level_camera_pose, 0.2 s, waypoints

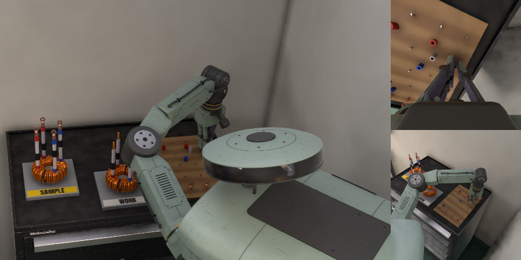R 158 1215 1708, 0 100 0, 81 0 59, 7. Base. Camera 1244, 6 56 83, 99 -10 0
R540804677500600500581500559007 B500500500

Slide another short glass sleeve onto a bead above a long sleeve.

R540804677500600500581500559000
